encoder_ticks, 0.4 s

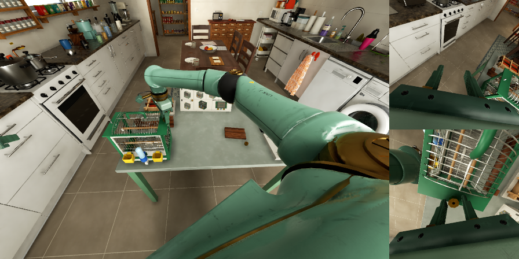R joints 85 22 -88 60 116 -102 158, 581 -176 260, 0 0 -100, 100 3 0, 34. L joints 84 60 -87 101 55 -57 -104, 628 331 376, 82 0 -57, 0 -100 1, 50. Torso joints 439. Base. Head -33 47. Camera 103 -43 695, 57 -36 -74, -54 -84 0
3013,2296,1045,2729,3366,883,3850,34,3008,2729,1062,3195,2670,1395,861,50,439,0,0,2048,1678,2587

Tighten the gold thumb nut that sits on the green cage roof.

2999,2297,1073,2733,3352,864,3650,34,3008,2729,1062,3195,2670,1395,860,50,438,0,0,2048,1678,2587
